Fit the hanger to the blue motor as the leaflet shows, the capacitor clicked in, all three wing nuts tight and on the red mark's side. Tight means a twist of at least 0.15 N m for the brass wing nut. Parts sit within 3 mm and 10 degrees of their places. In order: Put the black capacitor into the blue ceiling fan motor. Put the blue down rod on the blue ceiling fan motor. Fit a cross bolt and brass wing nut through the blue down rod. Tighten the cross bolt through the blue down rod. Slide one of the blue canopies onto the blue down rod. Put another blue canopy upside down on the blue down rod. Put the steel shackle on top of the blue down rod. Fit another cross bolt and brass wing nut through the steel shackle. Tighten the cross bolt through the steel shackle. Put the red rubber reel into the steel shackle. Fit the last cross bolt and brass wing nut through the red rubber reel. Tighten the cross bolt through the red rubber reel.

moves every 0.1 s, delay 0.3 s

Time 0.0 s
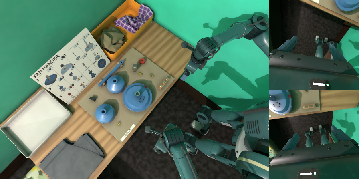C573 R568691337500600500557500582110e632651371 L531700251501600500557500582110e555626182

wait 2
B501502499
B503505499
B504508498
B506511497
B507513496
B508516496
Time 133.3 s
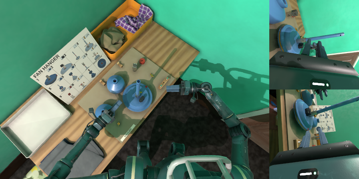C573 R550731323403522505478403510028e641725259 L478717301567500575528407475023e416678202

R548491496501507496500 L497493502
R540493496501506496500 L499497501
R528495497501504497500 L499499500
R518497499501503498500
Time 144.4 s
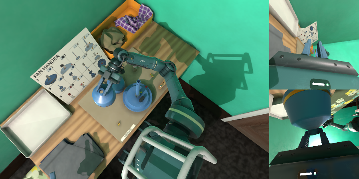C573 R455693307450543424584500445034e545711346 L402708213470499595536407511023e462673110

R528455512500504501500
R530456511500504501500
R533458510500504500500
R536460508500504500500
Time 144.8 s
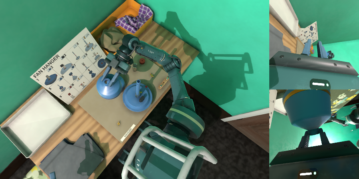C573 R464675312446543427580500440034e550701349 L402708213470499595536407511023e462673110

R540465505500505500500
R544472502500505500500
R546485498499504500500
R545498494499504500500
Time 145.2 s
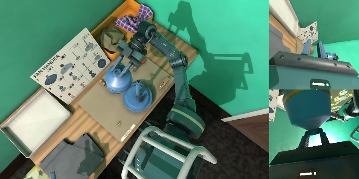C573 R480655317441542431576500435034e556693350 L402708213470499595536407511023e462673110

R533512494
R518521496500501500500
R505527498
R501528499
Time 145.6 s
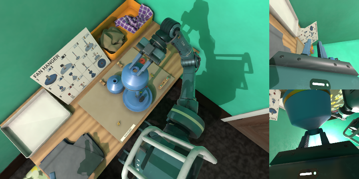C573 R497650316436542435571500430034e572691349 L402708213470499595536407511023e462673110

R500528500
R500528501
R500525501
R500521500
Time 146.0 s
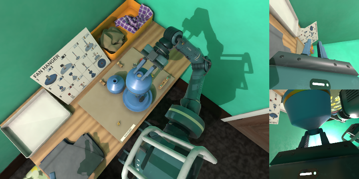C573 R501661314436542436571500429034e587693345 L402708213470499595536407511023e462673110

R500514500
R500509500e509493494
R500505500e503498498
Re501500499
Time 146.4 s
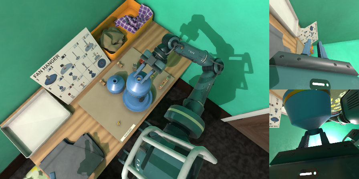C573 R501671314436542436571500429034e599687339 L402708213470499595536407511023e462673110

R500500500
hold
hold
hold
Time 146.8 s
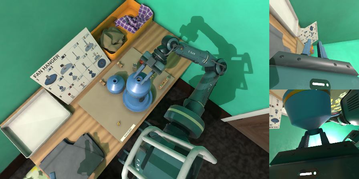C573 R501673314436542436571500429034e601685337 L402708213470500595536407511023e462673110

hold
R500504501
R500507502
R500508501
R500507500
R500506500
R500505500
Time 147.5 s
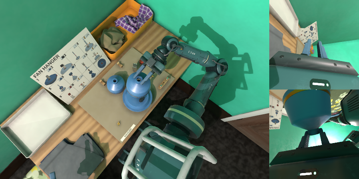C573 R501675315436542436571500429034e603684336 L402708213470499595536407511023e462673110

R500503500
hold
hold
hold
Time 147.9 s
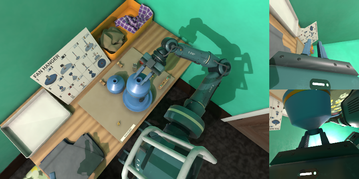C573 R501677315436542436571500429034e604682335 L402708213470499595536407511023e462673110

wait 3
R500505500e502500499
R500511500
R500520500
R500529500
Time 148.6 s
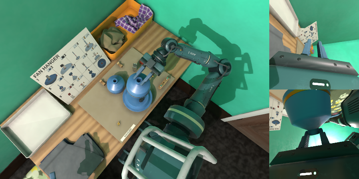C573 R501678315436542436571500429034e605682335 L402708213470499595536407511023e462673110

R500534500
R500537500
R500537500
R500538500
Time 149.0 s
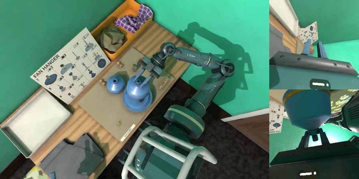C573 R501687315436542436571500429034e607680332 L402708213470499595536407511023e462673110

R500538499
R500537500
R500537500
R500536500
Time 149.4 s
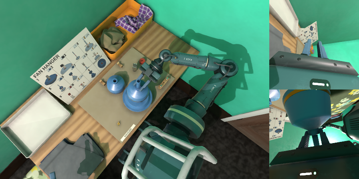C573 R501701315436542436571500429034e609678331 L402708213470499595536407511023e462673110

R500532500
R500525500
R500517500
R500510500
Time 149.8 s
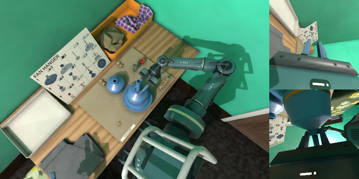C573 R501718315436542436571500429034e607679332 L402708213470500595536407511023e462673110

R500505500
hold
hold
hold
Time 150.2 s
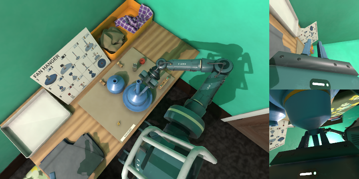C573 R501725314436542436571500429034e606681333 L402708213470499595536407511023e462673110

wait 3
R500503500500500500514
R500503500500500500512
hold
hold
R502498502500500500504 L501499503500501499500
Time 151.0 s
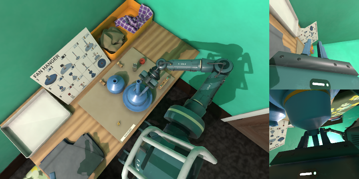C573 R501725314436542436571500429042e606681333 L402708213470499595536407511023e462673110

R504496505 L504497508501501496500
R509494509500500500512 L509495517502503492500
R515491514 L514492527503505488500
R519488519 L517493535503507484505
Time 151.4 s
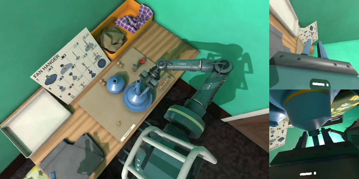C573 R502725315436542436571500429050e606681333 L402708214471500596535407511023e462673110

R521486522 L519496540504507482500
R522485523 L520500541503507482504
R522486523 L521502541503507482500
R524488526 L521505541502507482505
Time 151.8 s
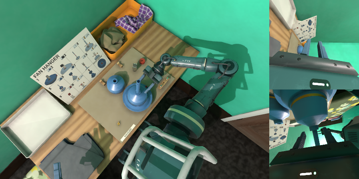C573 R507722320436542436571500429059e609677330 L407705223477501597521402506025e457676112

R526492531 L521506541502507481500
R524496532 L520507541501507481505
R519500527 L520508540501506482500
R513503520 L520509541500506482505
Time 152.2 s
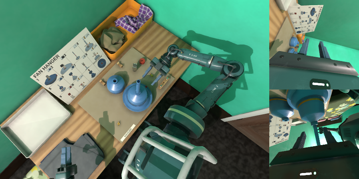C573 R518715332436542436571500429059e612673326 L417707243488502599491400501034e446686117

R508503514 L521510540499507481500
R505502508 L520509540499507481505
R502501504 L520511539499506481500
L520512540499506481505
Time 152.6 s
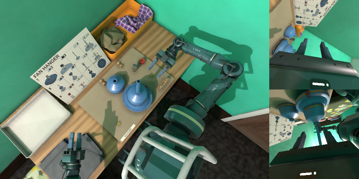C573 R526715342436542436571500429059e612673326 L425710260498503600464407502044e435702128

R500500500 L520513539498506482500
L520513539497506482505
L520513538497506481500
L515510530497505485500
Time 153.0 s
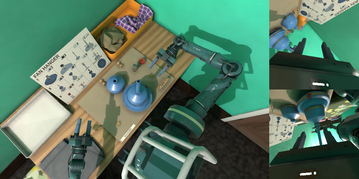C573 R527716344436542436571500429059e612674327 L434714277509503600440420508054e426713144

L508506515e499509517
Le505513504
L500500499e509518501
Le511521502
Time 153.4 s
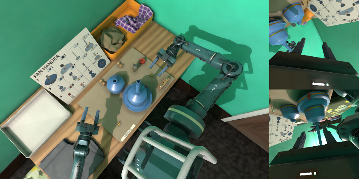C573 R527716344436542436571500429059e612674327 L441719290517504598425435516059e423721161

L501501502500501499503e513523505
L507506514499503493500e510522517
L514511529497504486500e505518532
L519515538495506483500e503514540
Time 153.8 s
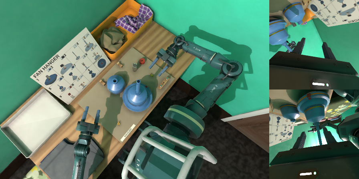C573 R527715344436542436571500429059e612674327 L441719291517505598425436516059e426728163

L519515538495506482500e505511540
L520516537494506482500
L519517536494506482500
L519519537493506482500
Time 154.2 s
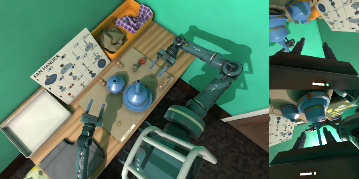C573 R527716344436542436571500429059e612674327 L446723301524505597416450523062e429735174

L518519536493505483500
L516517531493505485500
L514515526494504487500
L510512519496503491500
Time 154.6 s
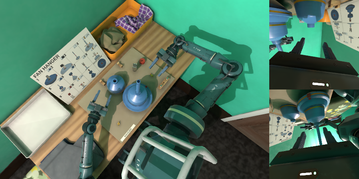C573 R527715344436542436571500429059e612673327 L454730316534506594409476534062e433740191

L506508512497502494500
L502504506
L501501503499500499500
hold
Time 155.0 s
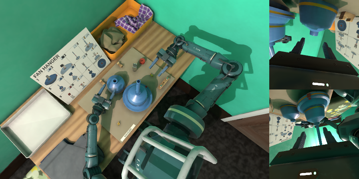C573 R527716344436542436571500429059e612673327 L461737328542507591409498542062e440743203

hold
hold
hold
hold
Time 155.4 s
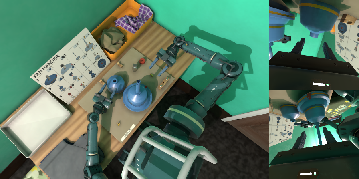C573 R527715344436542436571500429059e612673327 L461738329542507590409500542062e441743205

L501502503
L503503506
L507506511
L510507515
L511507518
L510505519
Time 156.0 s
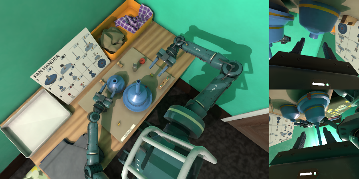C573 R527715344436542436571500429059e612673327 L461738330542507590409500542062e442743206

L508502517
L506501513
L503500508
L501500504
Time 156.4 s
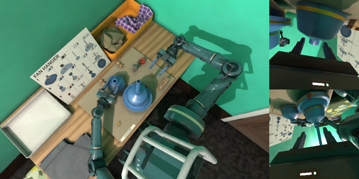C573 R527716344436542436571500429059e612673327 L466741338542507590409500542062e446743213

hold
hold
L500500500500500500460
L500500500500500500460
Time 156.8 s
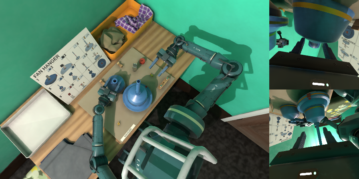C573 R527715344436542436571500429059e612673327 L467741341542507590409500542062e448742217

L500500500500500500460
L500500500500500500460
L500500500500500500460
hold
hold
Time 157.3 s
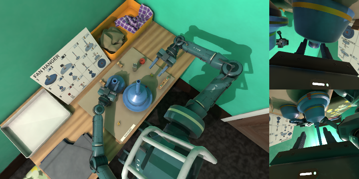C573 R527715344436542436571500429059e612673327 L467741341542507590409500542045e448742217

hold
L500497500
L500493500
L499486498
L496481494e485490495
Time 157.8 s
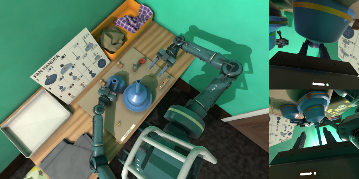C573 R527715344436542436571500429059e612673327 L467741341542507590409500542034e448742217

L488475484e477489485
L481472474e473489476
L480475472e477491475
L484479476e482492479
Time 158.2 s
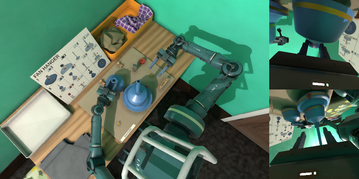C573 R527715344436542436571500429059e612673327 L466735339542507590409500542034e445740216

L490486484e489495486
L493491490e494497491
L496495495e498499496
Le499500498
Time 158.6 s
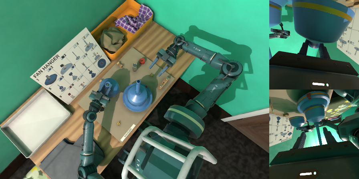C573 R527716344436542436571500429059e612674327 L459725329542507590409500542034e435736207

hold
hold
hold
R500499500 L499498500
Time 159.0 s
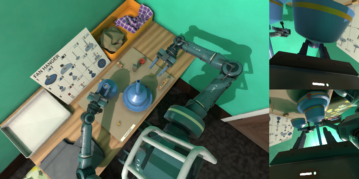C573 R527716344436542436571500429059e612674327 L457723327542507590409500542034e433735204

R500495500e500496500 L500495500e500495500
R500489500e500490500 L500489500e500489500
R500484500e500484500 L500484500e500483500
R500480500e500481500 L500480500e500480500
R500476500e501478499 L500475500e499477500
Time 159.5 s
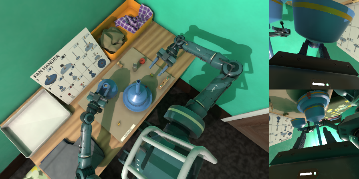C573 R527714344436542436571500429059e612673327 L457722327542507590409500542034e433734204

R500474500e501477499 L500473500e498476500
R500477500e500478499 L500477500e499478500
R500479500e500480500 L500480500e500480500
R500479500e500480500 L500479500e500480500
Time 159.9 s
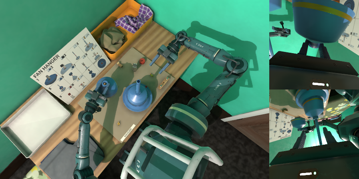C573 R527706344436542436571500429059e612665327 L457714327542507590409500542034e433726204

R500480500e500480500 L500479500e500480500
R500481500e500480500 L500481500e500481500
R500481500e500481500 L500482500e501481499
R500479500e501479500 L500480500e500479499
